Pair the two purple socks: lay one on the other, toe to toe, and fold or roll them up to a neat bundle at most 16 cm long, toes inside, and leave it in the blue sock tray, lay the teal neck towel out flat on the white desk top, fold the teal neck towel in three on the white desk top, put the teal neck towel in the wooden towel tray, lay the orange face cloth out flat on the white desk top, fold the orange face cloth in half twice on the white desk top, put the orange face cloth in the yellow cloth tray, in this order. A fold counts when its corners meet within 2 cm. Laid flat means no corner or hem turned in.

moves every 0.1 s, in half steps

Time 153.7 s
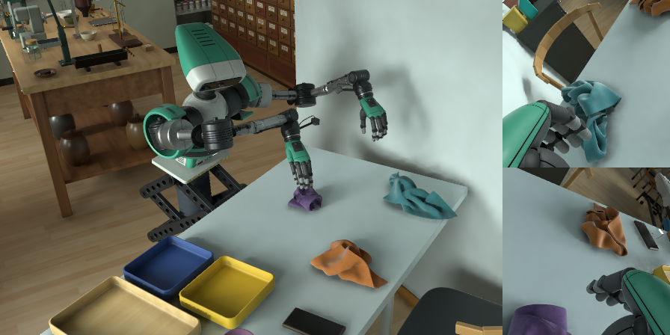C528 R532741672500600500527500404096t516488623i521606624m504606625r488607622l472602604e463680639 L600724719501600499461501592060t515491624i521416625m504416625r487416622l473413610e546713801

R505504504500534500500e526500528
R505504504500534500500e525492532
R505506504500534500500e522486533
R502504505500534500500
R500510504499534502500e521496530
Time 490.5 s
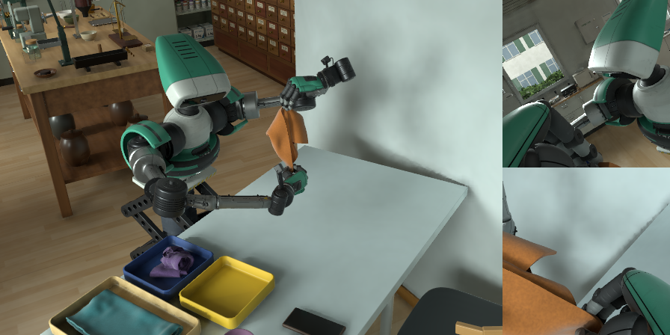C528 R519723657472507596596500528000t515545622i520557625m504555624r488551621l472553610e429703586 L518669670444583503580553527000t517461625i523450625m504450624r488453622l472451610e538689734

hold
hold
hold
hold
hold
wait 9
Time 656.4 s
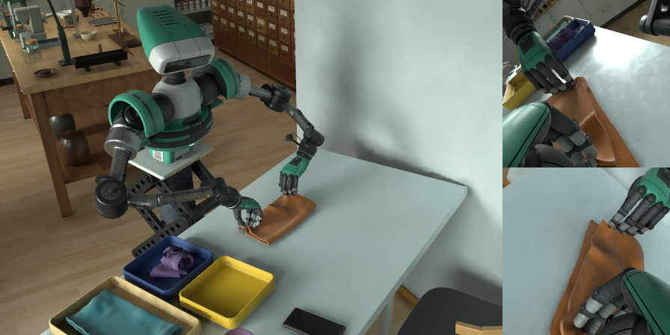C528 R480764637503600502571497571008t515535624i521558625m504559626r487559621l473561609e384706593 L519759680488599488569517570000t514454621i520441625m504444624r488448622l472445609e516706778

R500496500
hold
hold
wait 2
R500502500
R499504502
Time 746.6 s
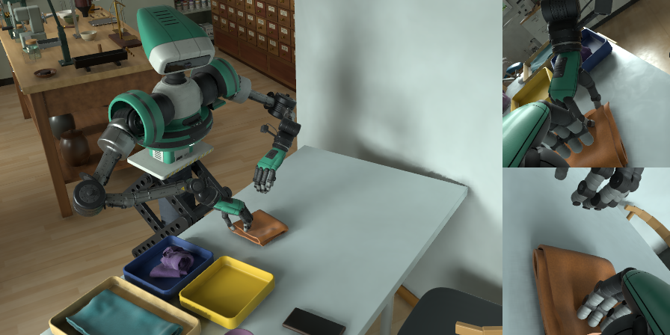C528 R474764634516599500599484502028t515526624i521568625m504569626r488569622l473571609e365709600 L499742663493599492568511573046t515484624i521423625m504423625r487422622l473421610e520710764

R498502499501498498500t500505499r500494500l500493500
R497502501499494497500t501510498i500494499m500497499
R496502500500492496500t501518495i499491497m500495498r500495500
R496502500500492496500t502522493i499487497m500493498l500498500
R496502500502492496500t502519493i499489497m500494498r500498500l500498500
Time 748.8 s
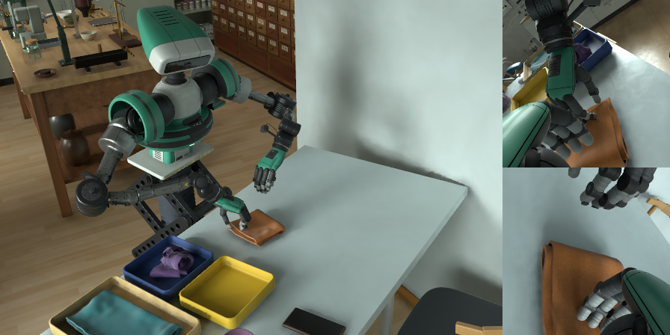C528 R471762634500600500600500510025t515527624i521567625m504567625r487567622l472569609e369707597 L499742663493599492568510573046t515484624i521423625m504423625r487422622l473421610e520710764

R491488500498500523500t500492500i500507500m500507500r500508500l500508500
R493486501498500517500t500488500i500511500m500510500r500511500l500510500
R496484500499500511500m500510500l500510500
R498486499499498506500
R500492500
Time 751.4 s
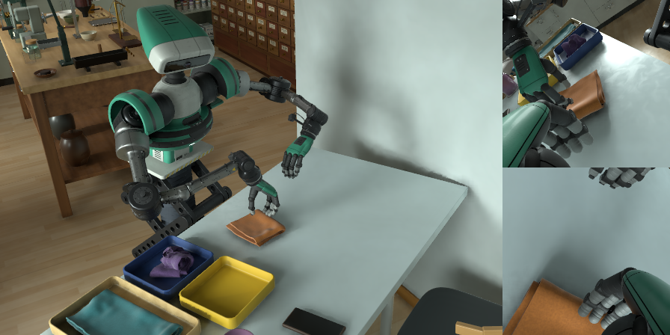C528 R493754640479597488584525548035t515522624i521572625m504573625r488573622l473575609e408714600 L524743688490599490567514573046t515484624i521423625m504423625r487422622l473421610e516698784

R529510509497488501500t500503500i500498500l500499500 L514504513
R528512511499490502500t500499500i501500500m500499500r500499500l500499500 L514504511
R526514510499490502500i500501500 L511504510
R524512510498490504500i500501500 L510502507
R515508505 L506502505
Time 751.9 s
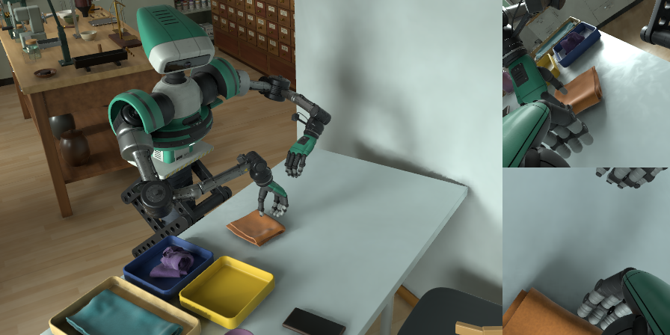C528 R500757642477596484579527555034t515523624i521571625m504572625r488572622l473574609e417714603 L527744690490599490567514573046t515484624i521423625m504423625r487422622l473421610e516697785

hold
hold
hold
R502508501
R504518502499500497500e499502497
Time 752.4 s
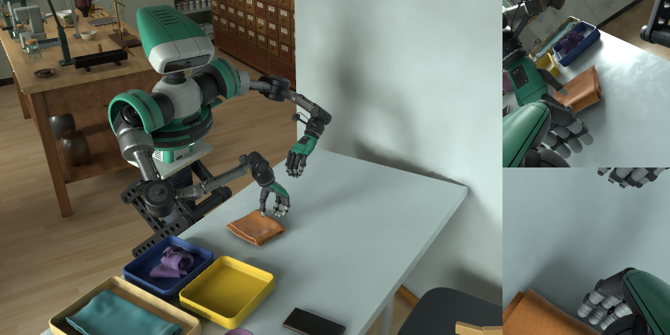C528 R501757643477596484578528556034t515522624i521571625m504572625r488572622l473574609e418714603 L528744691490599490567514573046t515484624i521423625m504423625r487422622l473421610e516697785

R503522504
R504520502
R502516501
R502514501
R500512500
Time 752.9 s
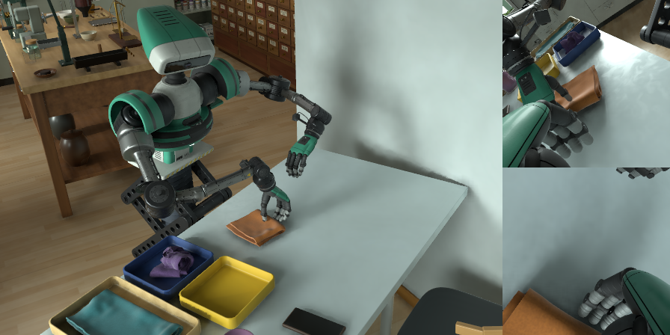C528 R502762643478596484578527556034t515522624i521571625m504572625r488572622l473574609e417716604 L528744691490599490567514573046t515484624i521423625m504423625r487422622l473421610e516698785

R500510500
R500508500
R500506500
R500506500
hold
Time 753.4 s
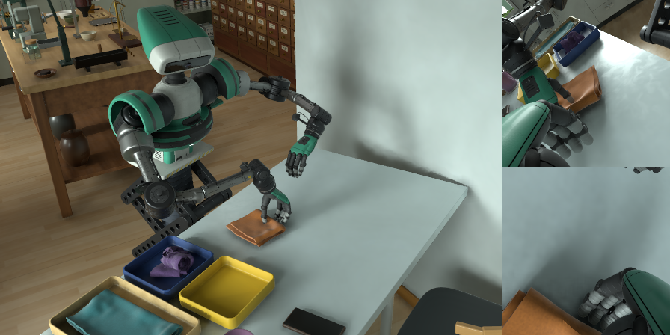C528 R502765643478596484578527556034t515522624i521571625m504572625r488572622l473574609e417716604 L528744691490599490567514573046t515484624i521423625m504423625r487422622l473421610e516698785

R500502500
hold
hold
R498502499499498502500
R498502499500498504500t500502500i500498500m500498500r500498500l500498500
R497502496497500505500t500505500m500499500r500495500l500494500
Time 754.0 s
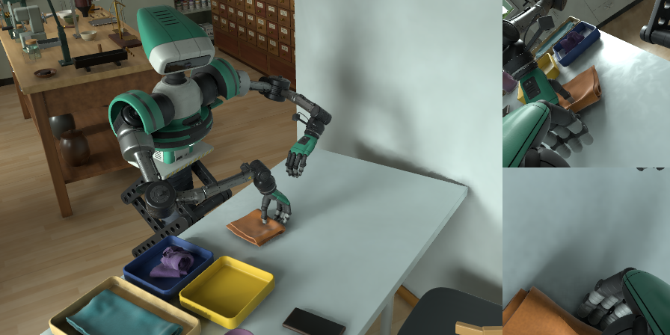C528 R501765643477596483577529556032t515523624i521570625m504571625r488571622l473573609e418716604 L528744691490599490567514573046t515484624i521423625m504423625r487422622l473421610e516698785

R497502496497500505500t500501500m500499500r500497500l500499500
R497502496496500505500t500502500i500499500r500496500l500495500
R496502498496500505500t501511497i500493498m500496499r500496500l500496500
R495502497495500506500t502522493i500488497m500493498
R495500497497500507500t502526491i500486496m500492498
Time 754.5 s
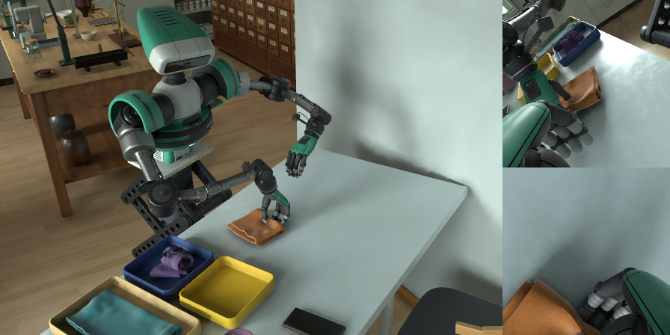C528 R500765642472594480576535555013t516536621i521562623m504566624r488565622l473567610e419716605 L528744691490599490567514573046t515484624i521423625m504423625r487422622l473421610e516698785

R496498498m500494499r500498500l500498500
R496498498i499491497m500495499r500497500l500497500
Rt501514495i499490498m500495499
R495500497t501515494i499489497m500494498r500497500l500497500
Ri500488497m500494499r500497500
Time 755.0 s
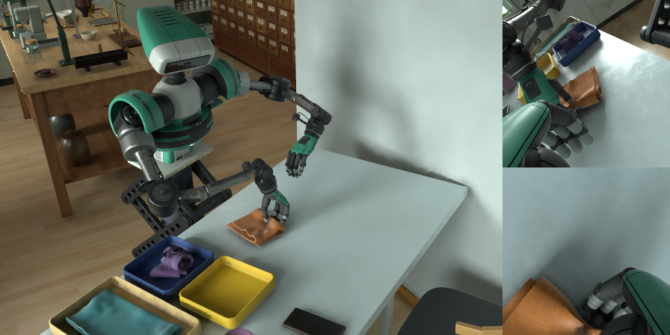C528 R500765642471593479576536555008t516540621i521562624m504563624r488562622l473564610e420715605 L528744691490599490567514573046t515484624i521423625m504423625r487422622l473421610e516698785

Rt501516493i500487496r500497500l500497500
R499500497m500494498
Rt501517493i499487496m501494498r500498500l500498500
Rr500498499
Rt501518493m501494498l500499500
Ri500486495m500493498r500498500l500499500
hold
Rt501518492i500485495r500498500l499498500
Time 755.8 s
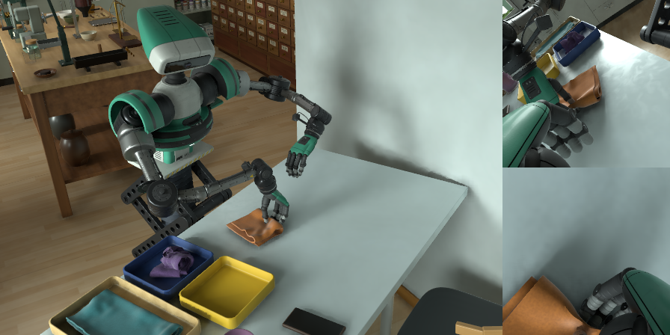C528 R499765641471593479576536555006t517540621i521562625m504562625r487558622l473559610e419715604 L528744691490599490567514573046t515484624i521423625m504423625r487422622l473421610e516698785

Rt501519492m500493497
hold
Ri499485495m500492497r500498500
Ri499484495
hold
Rt501520491l500499500
R496494498m501492497
R492480498i500484494r500498500
R488470497
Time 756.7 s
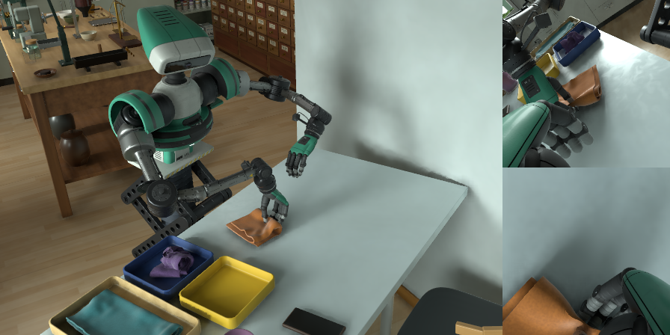C528 R499763641471593479576536555006t517540622i521561626m504561625r487556622l472557609e419715604 L528744691490599490567514573046t515484624i521423625m504423625r487422622l473421610e516698785

R487466494i499484494l500499500
R487464489t501521491
R488462488501500498500m500492497
R488464488
R486464489501500498500i500483494
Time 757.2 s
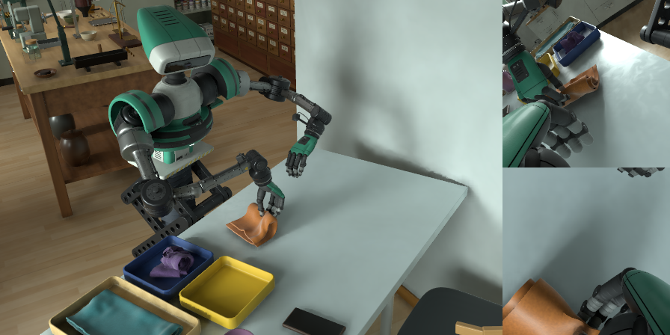C528 R496755639472594480576535555005t516540622i520561626m504560625r487555622l472556609e416712601 L528744691490599490567514573046t515484624i521423625m504423625r487422622l473421610e516698785

R484462488
R483462485501500498500m501491497r500499499
R484462483503500499500l500499500
R485462481
R485460481501500498500t501522490r500499500
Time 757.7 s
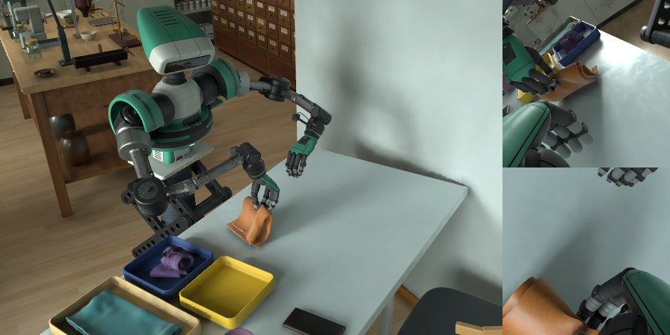C528 R492745635473595481577533555005t517540622i522561626m504560626r487554622l472556609e412709597 L528744691490599490567514573046t515484624i521423625m504423625r487422622l473421610e516698785

R485460481501500498500
R483460481504500497500
R482460478i498483493
R480460477502498496500
R481458475
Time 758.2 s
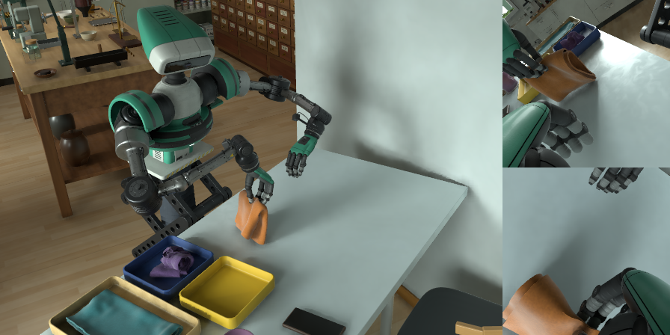C528 R488736630476595482577530556005t517540622i521561626m504560626r487554622l472555609e407705594 L528744691490599490567514573046t515484624i521423625m504423625r487422622l473421610e516698785

R480458473504496497500
R479460470504496497500
R477460469504494495500
R478456467504494495500
R482464473504494497500
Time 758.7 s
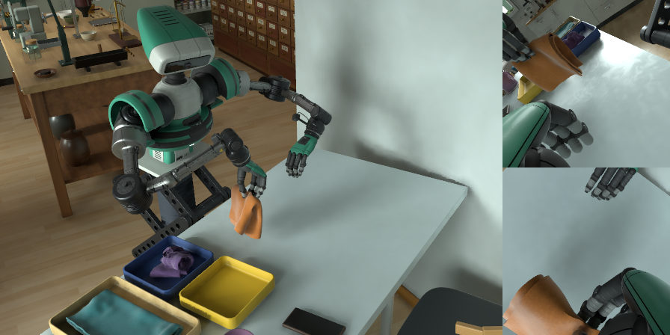C528 R482725623481597484576525560005t517541622i520561626m504560626r487554622l472555609e401701591 L528744691490599490567514573046t515484624i521423625m504423625r487422622l473421610e516698785

hold
R497496496
R500500500
hold
hold
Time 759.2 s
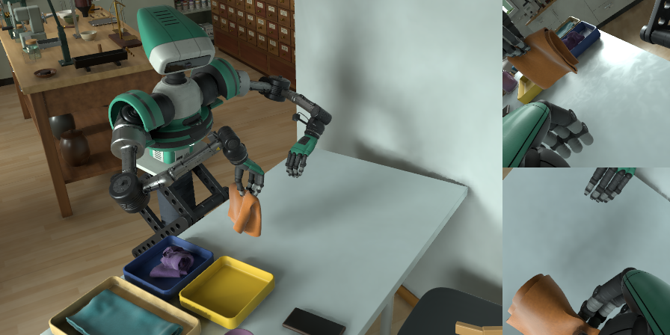C528 R481723621481597485575524562005t517541622i520561626m504560626r487554622l472555609e399700590 L528744691490599490567514573046t515484624i521423625m504423625r487422622l473421610e516698785

hold
hold
hold
hold
hold
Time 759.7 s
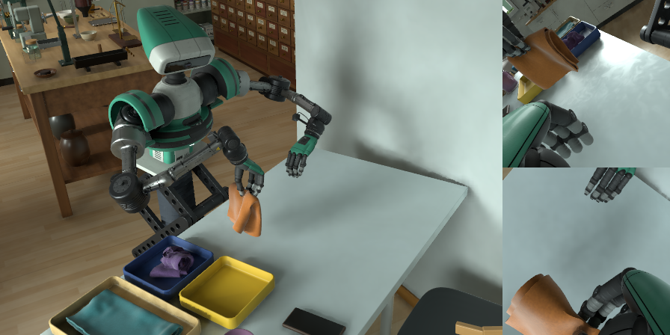C528 R481723621481597485575524562005t517541622i520561626m504560626r487554622l472555609e399700590 L528744691490599490567514573046t515484624i521423625m504423625r487422622l473421610e516698785

hold
hold
hold
hold
hold
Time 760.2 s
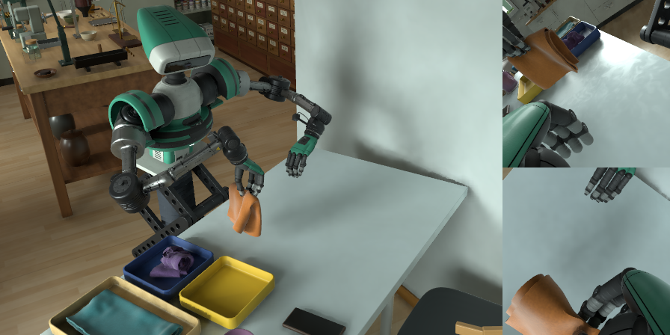C528 R481723621481597485575524562005t517541622i520561626m504560626r487554622l472555609e399700590 L528744691490599490567514573046t515484624i521423625m504423625r487422622l473421610e516698785

hold
hold
R499490484
R497480465500498500500e490482493
R495472451501498498500
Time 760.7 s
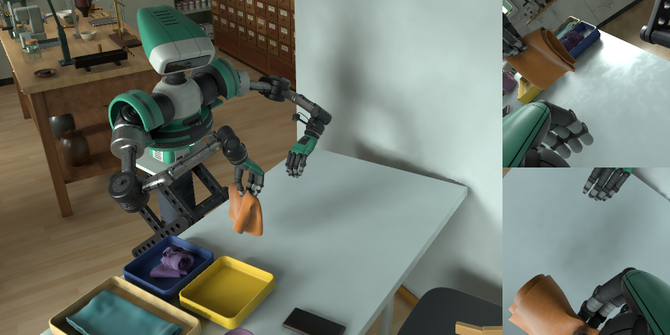C528 R481721618481597485575524562005t517541622i520561626m504560626r487554622l472555609e399699590 L528744691490599490567514573046t515484624i521423625m504423625r487422622l473421610e516698785

R493474450501496498500
R491476449
R491480449500496500500
R490482446500496500500
R491486445500496500500
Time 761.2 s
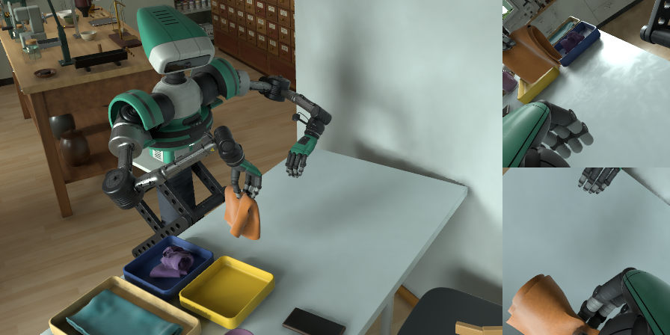C528 R479716605483597485573523564005t517541622i520561626m504560626r487554622l472555609e396695588 L528744691490599490567514573046t515484624i521423625m504423625r487422622l473421610e516698785

R490488442500496500500
R489492441500496500500
R490496438501494498500
R490498433501494498500
R488500428500494500500
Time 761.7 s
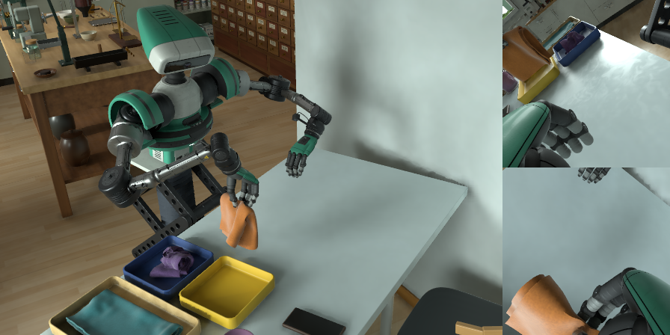C528 R477714591484598485571522567005t517541622i520561626m504560626r487554622l472555609e394693588 L528744691490599490567514573046t515484624i521423625m504423625r487422622l473421610e516698785

R488500423500494500500
R488500423500492500500
R487500422500492500500
R485502426498492499500
R481502429499494497500
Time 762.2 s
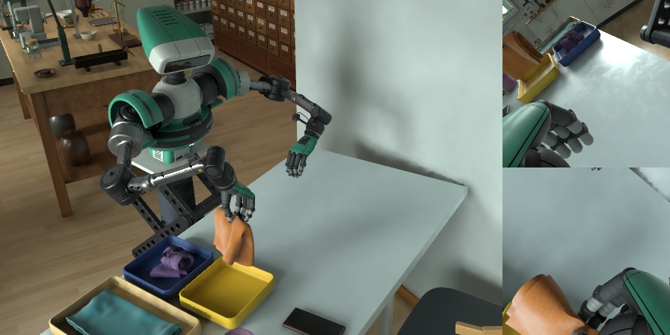C528 R474715570485598484566522572005t517541622i520561626m504560626r487554622l472555609e396691587 L528744691490599490567514573046t515484624i521423625m504423625r487422622l473421610e516698785

R480500437500496500500
R478498445500496500500
R479498452
R477502456498496499500
R476504457
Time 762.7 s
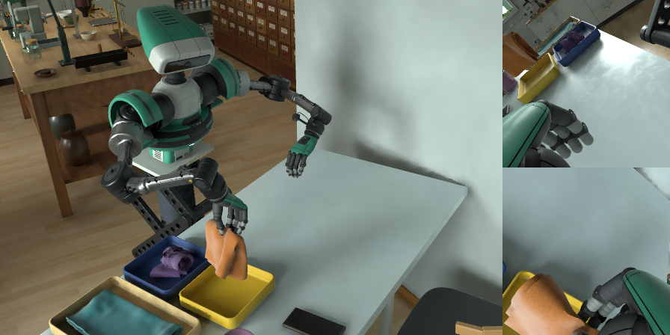C528 R468715556487598484564521574004t518541622i520561626m504560626r487554622l472555609e397689587 L528744691490599490567514573046t515484624i521423625m504423625r487422622l473421610e516698785

R477506460
R479510461
R480512464499498502500
R481512466
R481512471
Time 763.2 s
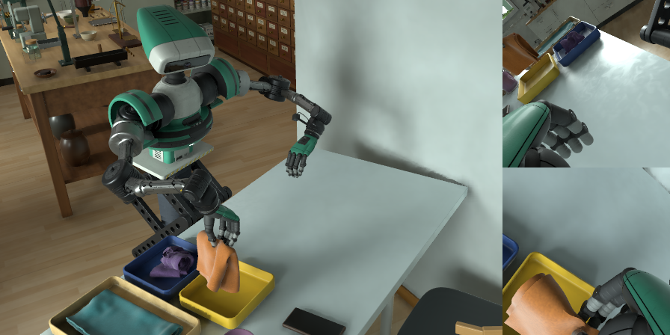C528 R464718548486598484563521575004t518541622i520561626m504560626r487554622l472555609e398687586 L528744691490599490567514573046t515484624i521423625m504423625r487422622l473421610e516698785

R480516473
R483516476
R490510484
hold
hold
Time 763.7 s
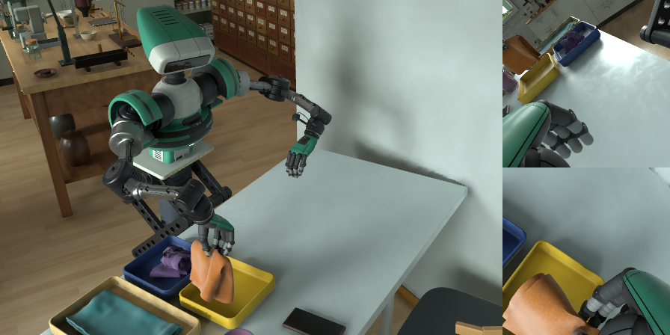C528 R460721542486598484563521575004t518541622i520561626m504560626r487554622l472555609e398687586 L528744691490599490567514573046t515484624i521423625m504423625r487422622l473421610e516698785

hold
hold
hold
hold
hold
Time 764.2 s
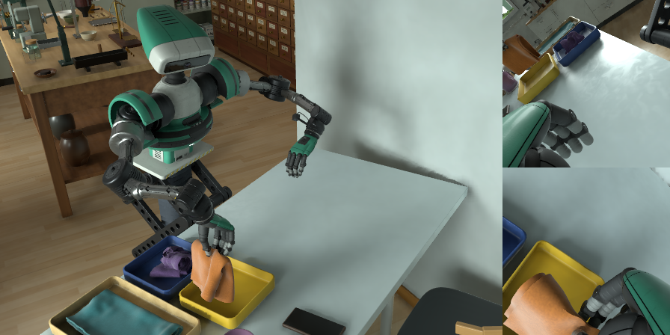C528 R460721542486598483563522575004t518541622i520561626m504560626r487554622l472555609e398687586 L528744691490599490567514573046t515484624i521423625m504423625r487422622l473421610e516698785

hold
hold
hold
hold
hold
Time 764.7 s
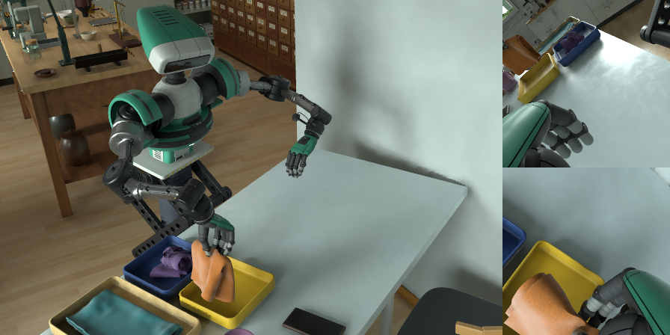C528 R460721542486598483563522575004t518541622i520561626m504560626r487554622l472555609e398687586 L528744691490599490567514573046t515484624i521423625m504423625r487422622l473421610e516698785

hold
hold
hold
hold
hold
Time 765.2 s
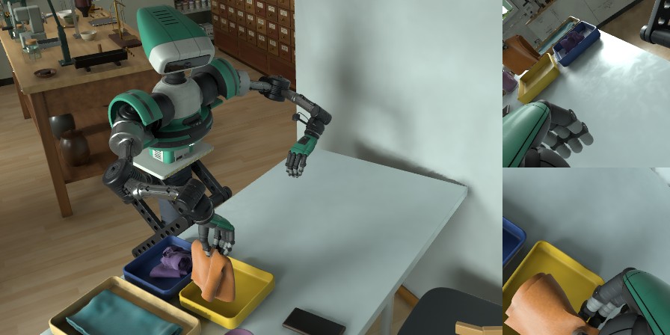C528 R460721542486598483563522575004t518541622i520561626m504560626r487554622l472555609e398687586 L528744691490599490567514573046t515484624i521423625m504423625r487422622l473421610e516698785

hold
hold
hold
hold
hold
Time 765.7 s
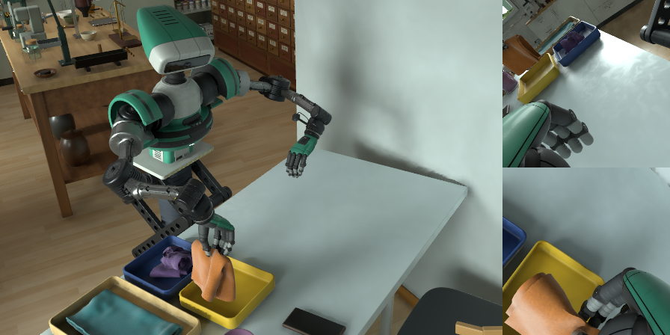C528 R460721542486598483563522575004t518541622i520561626m504560626r487554622l472555609e398687586 L528744691490599490567514573046t515484624i521423625m504423625r487422622l473421610e516698785

hold
hold
hold
hold
hold
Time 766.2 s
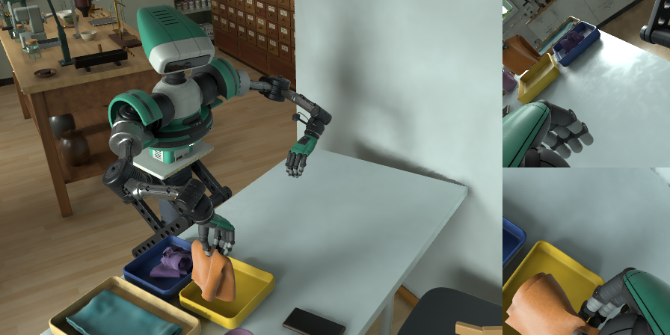C528 R460721542486598483563522575004t518541622i520561626m504560626r487554622l472555609e398687586 L528744691490599490567514573046t515484624i521423625m504423625r487422622l473421610e516698785

hold
R490508493501498498500
R481518489503496499500
R477524484
R480522486500496500500
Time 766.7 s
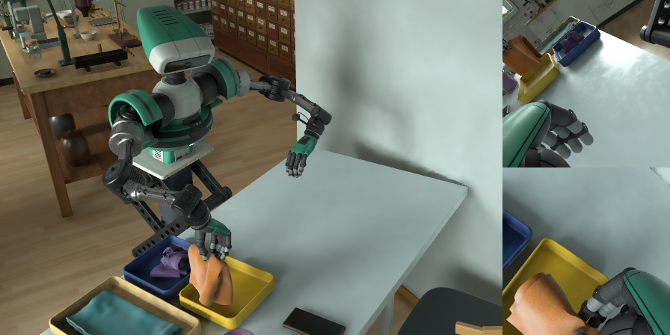C528 R457724540487598484561520576004t518541622i520561626m504560626r487554622l472555609e398687586 L528744691490599490567514573046t515484624i521423625m504423625r487422622l473421610e516698785

R485522490
R488520497
R494520499
R497520501
R501522503499500502500e494502499
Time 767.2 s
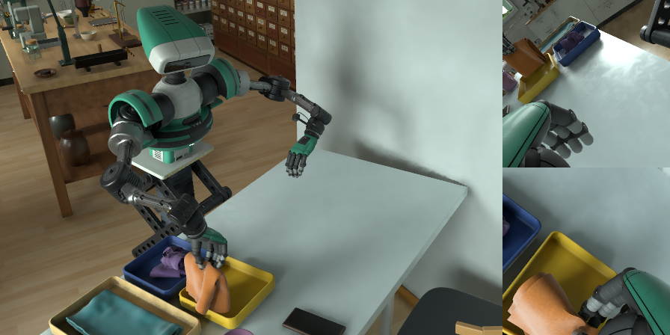C528 R455729539487598484560521577004t518541622i520561626m504560626r487554622l472555609e396689587 L528744691490599490567514573046t515484624i521423625m504423625r487422622l473421610e516698785

R502522505496500503500
R504520506496500503500
R504520506496500503500 L500498500
R505520507496500503500
R506518510
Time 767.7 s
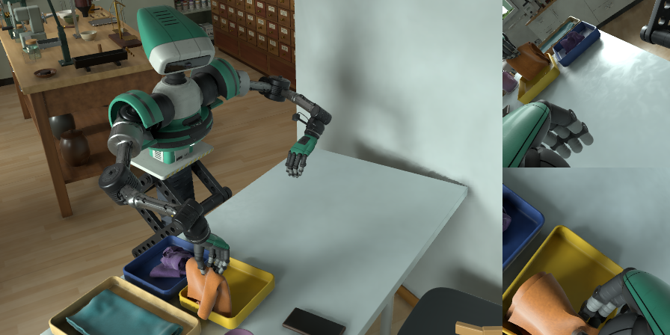C528 R456735540485597481560524576004t518541622i520561626m504560626r487554622l472555609e395691587 L528744691490599490567514573046t515484624i521423625m504423625r487422622l473421610e516698785

R509516513496500503500r500499500
R510518516496500503500
R513518520495500502500
R513518520496500503500
R512516517496500503500
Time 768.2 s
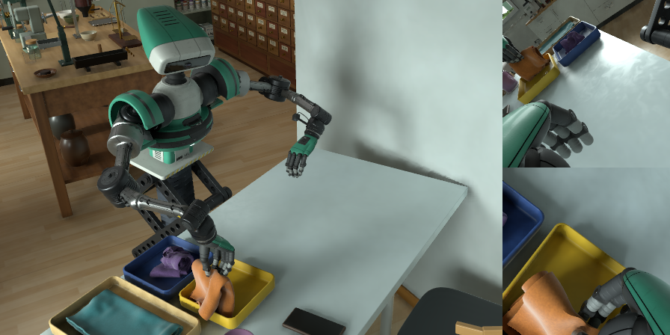C528 R458739543483596478559528575004t518541622i520561626m504560626r487553622l472555609e393693587 L528744691490599490567514573046t515484624i521423625m504423625r487422622l473421610e516698785

R513514515496498503500
R511514514496500503500
R511514514496500503500
R511514514496500503500
R511512514496500503500
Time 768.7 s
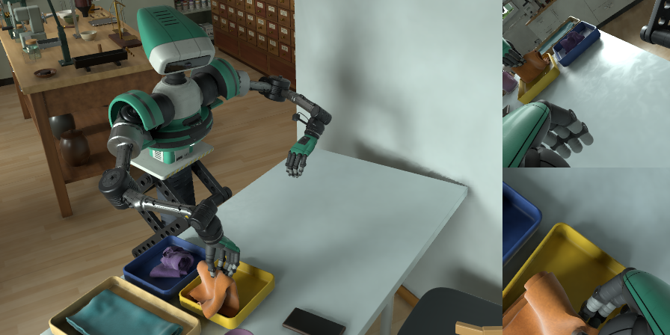C528 R461743547480595475558532575004t518541622i520561626m504560626r487553622l472555609e393695588 L528744691490599490567514573046t515484624i521423625m504423625r487422622l473421610e516698785

R509512513496500503500
R509512513i500482494
R509512513497500501500
R507510512497500501500m500491496
R505506509t500523490i499482493l500499500
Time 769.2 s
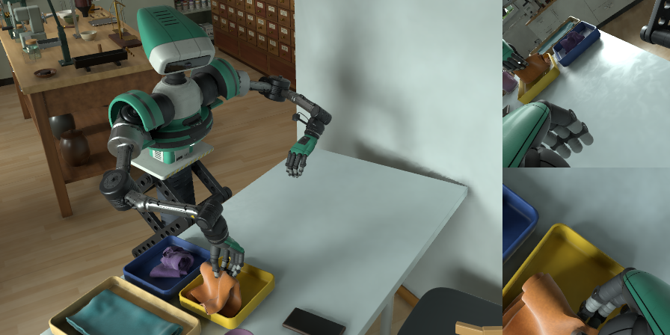C528 R463746550479594472558535574005t518540623i522560626m504559626r487553622l472555609e394697588 L528744691490599490567514573046t515484624i521423625m504423625r487422622l473421610e516698785

R501502503499500502500r500499500
R500500500
Rm501491496l500499500
Ri498481493
R503502504
R505506507
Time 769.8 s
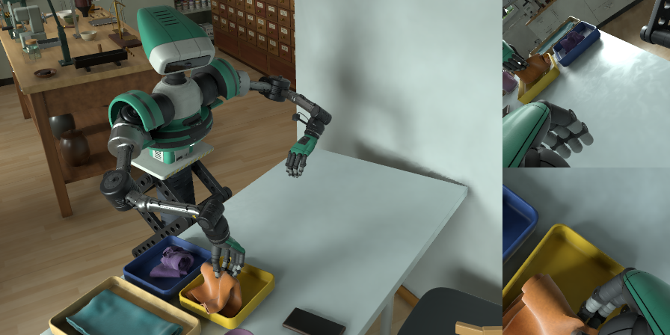C528 R464747551478593472558536574004t518540623i521561626m504559626r487552622l472554609e394697589 L528744691490599490567514573046t515484624i521423625m504423625r487422622l473421610e516698785

R510510512m500490496
R511512514
R511512514t501524489r500499500
R510512512
R512510512l500499500
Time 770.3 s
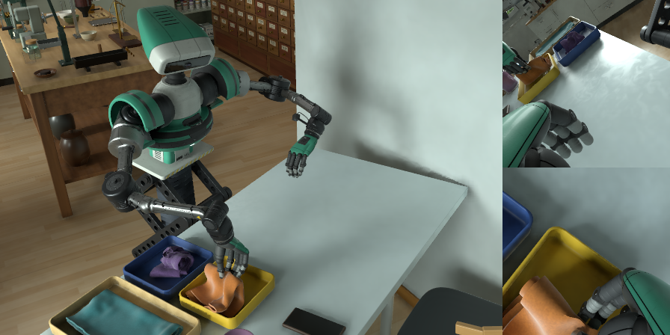C528 R466750554478593472558536574004t518540623i520561626m504559626r487552622l472554609e395698589 L528744691490599490567514573046t515484624i521423625m504423625r487422622l473421610e516698785

R511512514
R511514514
R511514514
R511514514
R511514514
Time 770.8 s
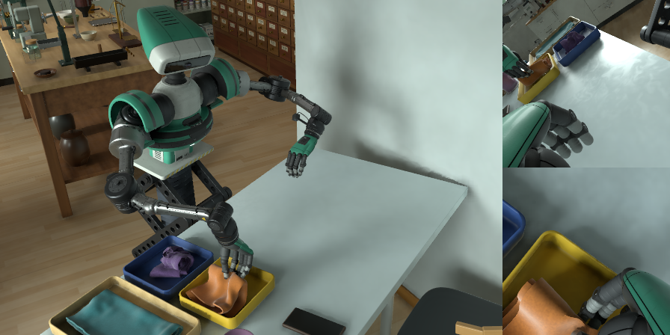C528 R469753557478593472558536574004t518540623i520561626m504559626r487552622l472553609e396700590 L528744691490599490567514573046t515484624i521423625m504423625r487422622l473421610e516698785

R509516513
R509514513
R506514514
R509514513
R509516513
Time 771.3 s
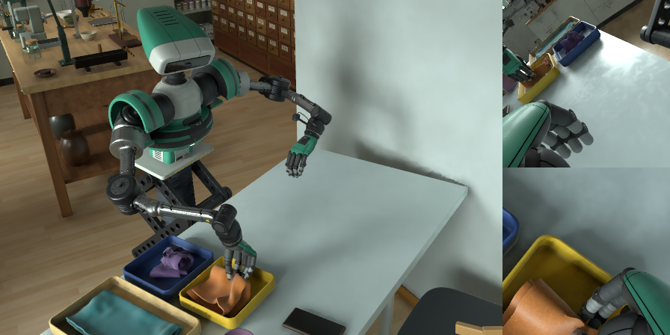C528 R471757560478593472558536574004t518540623i520561626m504559626r487552622l472553609e397702591 L528744691490599490567514573046t515484624i521423625m504423625r487422622l473421610e516698785

R510514512
R506514510
R506512510
R506512510
R508510511
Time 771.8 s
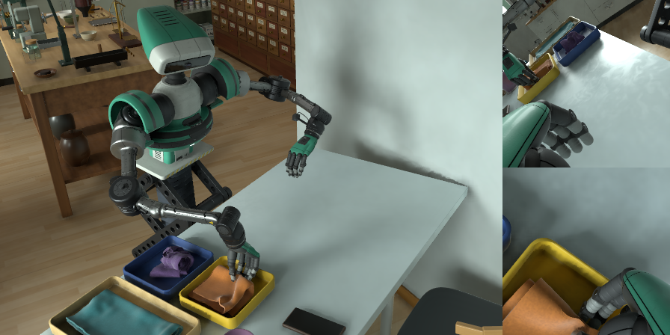C528 R474761563478593472558536574004t518540623i520561626m504559626r487552622l472553609e398704591 L528744691490599490567514573046t515484624i521423625m504423625r487422622l473421610e516698785

R507510508
hold
hold
hold
hold
R500502500
